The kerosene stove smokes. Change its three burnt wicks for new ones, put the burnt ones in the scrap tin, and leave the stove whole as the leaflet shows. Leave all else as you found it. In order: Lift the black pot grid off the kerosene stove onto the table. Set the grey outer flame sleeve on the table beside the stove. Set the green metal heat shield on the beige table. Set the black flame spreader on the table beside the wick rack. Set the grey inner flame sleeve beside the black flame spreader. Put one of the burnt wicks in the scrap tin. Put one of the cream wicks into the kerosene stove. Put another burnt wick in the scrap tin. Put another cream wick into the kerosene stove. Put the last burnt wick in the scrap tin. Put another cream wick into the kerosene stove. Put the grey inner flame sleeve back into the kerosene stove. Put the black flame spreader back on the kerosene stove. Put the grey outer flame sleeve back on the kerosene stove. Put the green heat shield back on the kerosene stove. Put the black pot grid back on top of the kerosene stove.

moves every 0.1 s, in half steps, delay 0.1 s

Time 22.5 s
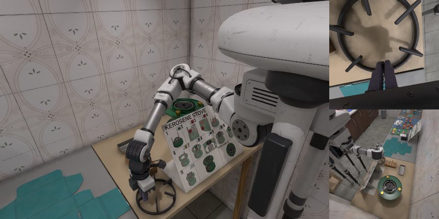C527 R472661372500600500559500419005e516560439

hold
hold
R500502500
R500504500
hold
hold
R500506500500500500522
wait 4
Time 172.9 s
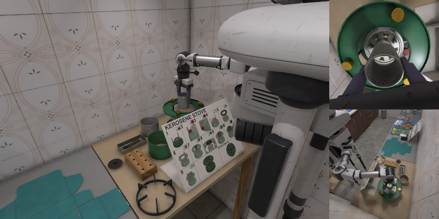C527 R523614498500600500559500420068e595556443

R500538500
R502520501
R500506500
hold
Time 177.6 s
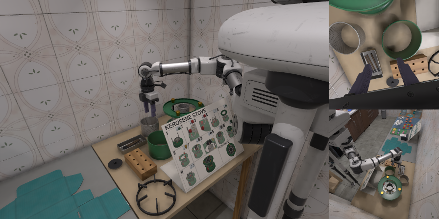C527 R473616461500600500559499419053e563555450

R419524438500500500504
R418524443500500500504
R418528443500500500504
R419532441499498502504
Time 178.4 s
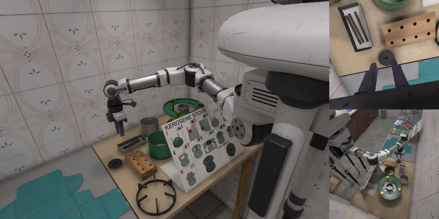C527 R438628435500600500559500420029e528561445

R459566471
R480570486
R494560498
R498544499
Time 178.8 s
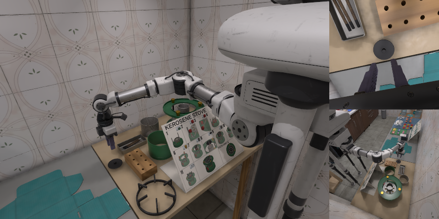C527 R429642429501600500559500419029e517568441

R501524498
hold
hold
hold
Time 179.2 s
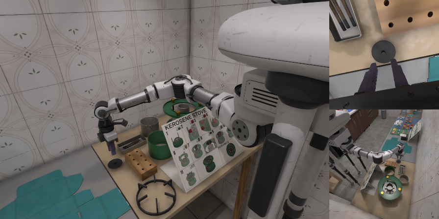C527 R429648428500600500559500420029e516572441

hold
Re497480497
Re491458492
R498500499e489448488
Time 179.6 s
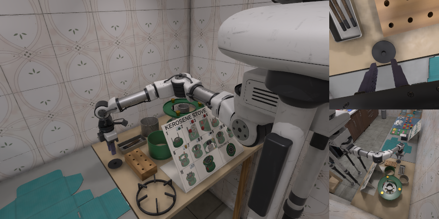C527 R429647428500600500559500420029e516570440

Re489450485
Re490464490
hold
R502500501
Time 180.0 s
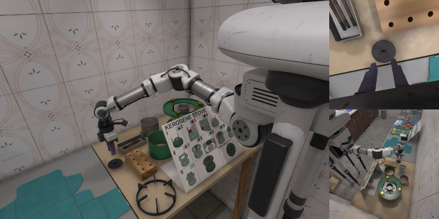C527 R428647428500600501559500420029e514560438

hold
hold
R500500500
R500510500
R500524500
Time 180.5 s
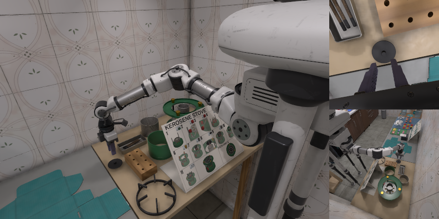C527 R429648428500600500559500420029e514560438

R500536500
R499542502
R499540502
R500530500
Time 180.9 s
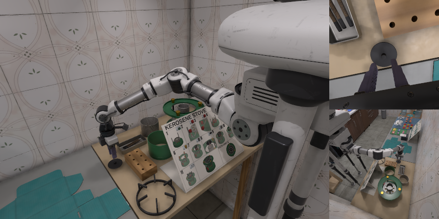C527 R429654428500600500559500420029e513564438

R500516497
hold
hold
hold
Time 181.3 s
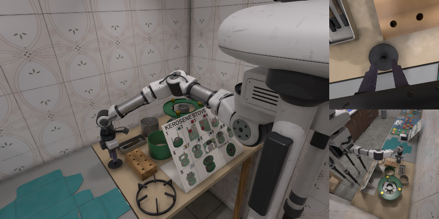C527 R429659428500600500559500420029e512566438

R500506503500500500494
R500514503
R502522501
R502526501
R500526503
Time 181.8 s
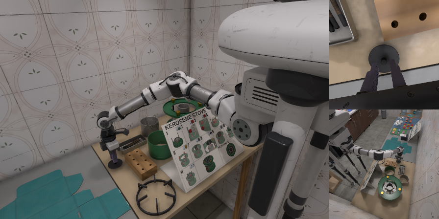C527 R429661429500600500559500420023e512568437

R500520503
R500510500
hold
R500500500500500500503
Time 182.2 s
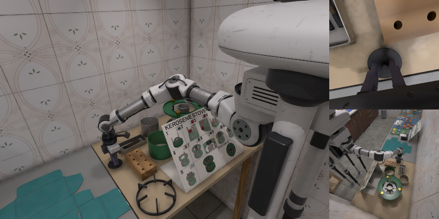C527 R429666429500600500559500420023e511571437

hold
hold
R500500500500500500496
hold
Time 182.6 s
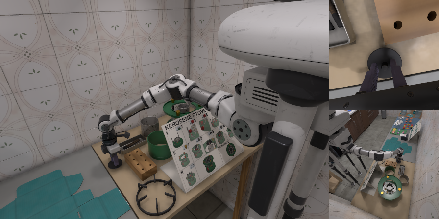C527 R429666429500600500559500420026e511571437

hold
R500500500500500500495
hold
R500498500500500500495
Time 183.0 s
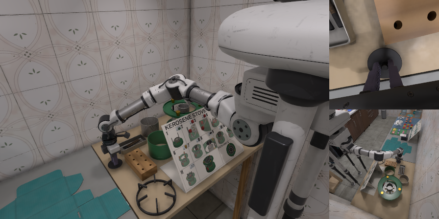C527 R429666429500600500559500420017e511571437

hold
R500500500500500500496
hold
R500500500500500500496
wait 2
R498482499
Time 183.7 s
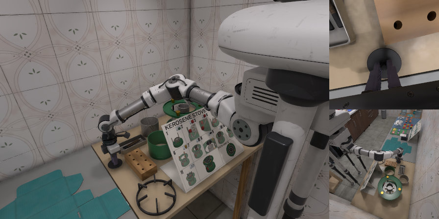C527 R429666429500600500559500420013e511571437

R498460499
R500438500
R506428502
R515420510
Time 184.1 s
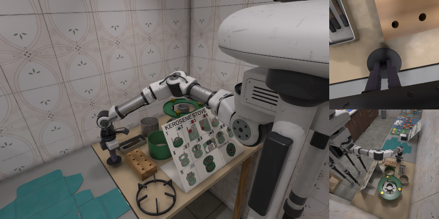C527 R429658429500600500559500420013e512566438

R529418518
R544422531
R555428537
R558430543
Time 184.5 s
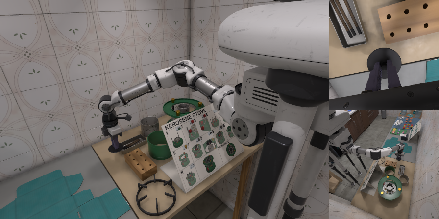C527 R435641433500600501559500420013e521555441

R560434544e566452511
R564442548e569462510
R567448550e578488518
R574454555e583496519
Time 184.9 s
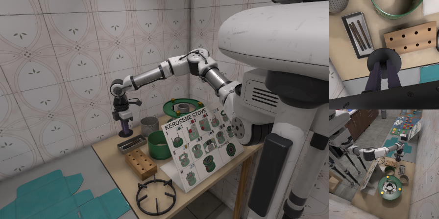C527 R448627442500600501560501420013e536546444

R580462558
R581464559e582498510
R580466558e582512510
R580470560
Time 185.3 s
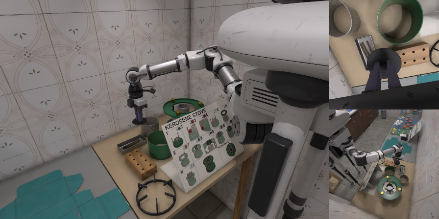C527 R465617454500600500559500420013e554545447

R581472562
R581472562
R581476562
R580482563
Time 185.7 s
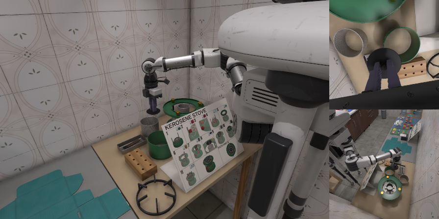C527 R482611467500600500560500420013e570544447

R581488562
R581494562
R580498560500500500500
R578500559
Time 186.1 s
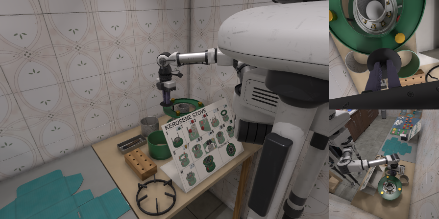C527 R500608481500600500560500420013e583545444

R578500556
R573508552
R566520546
R543532530
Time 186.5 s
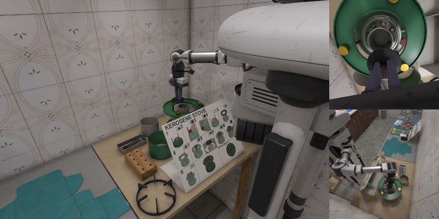C527 R517609493500600500560500420013e592547442

R519536515
R503534505
R499526502
R500514500
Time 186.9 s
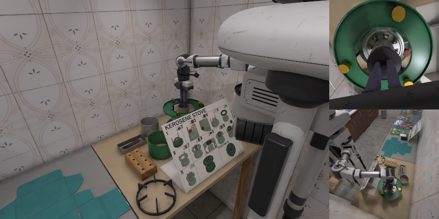C527 R523616497500600500560500420013e594551442

hold
hold
hold
R500502500
R499504502
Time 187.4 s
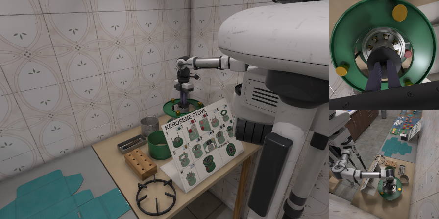C527 R523618497500600500559500420013e594552442

R500506503
R500508503
R500508503
R500506503
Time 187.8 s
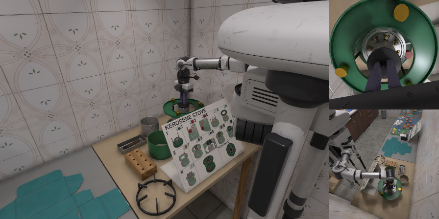C527 R523619498500600500560500420013e594553443

R502506501
R500508500
R500508500
R500506500
